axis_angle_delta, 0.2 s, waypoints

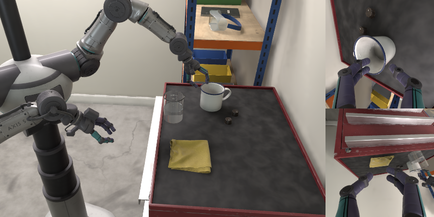R 365 69 1081, 31 66 -69, -83 54 14, 21, tips 0 -16 96, 8 16 97, -8 15 97. L 307 485 1061, 35 37 -86, -59 -62 -51, 30, tips 0 21 96, 8 -20 97, -8 -20 96. Camera 891 -208 1573, -62 54 -57, 65 76 1

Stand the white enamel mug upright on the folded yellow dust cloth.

right gripper: 2.1; thumb: 0.0 -0.1 0.1; index: 0.0 0.0 0.1; middle: 0.0 0.1 0.0
left position: 0.0 -0.1 -1.6; gripper: 2.9; thumb: 0.0 0.0 0.0; index: 0.0 0.0 0.0; middle: 0.0 0.0 0.0
